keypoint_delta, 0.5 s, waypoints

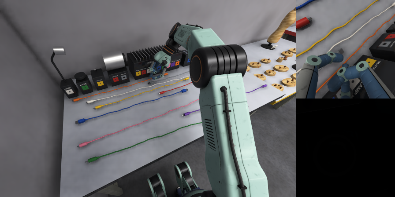R 19 414 544, -52 82 -24, -73 -28 62, 21, tips 0 -14 141, -18 -10 95, -18 10 146. Base. Camera 466, 0 75 67, 100 0 0

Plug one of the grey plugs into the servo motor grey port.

R497526502498498502504501496t500500499i500500500m500500500
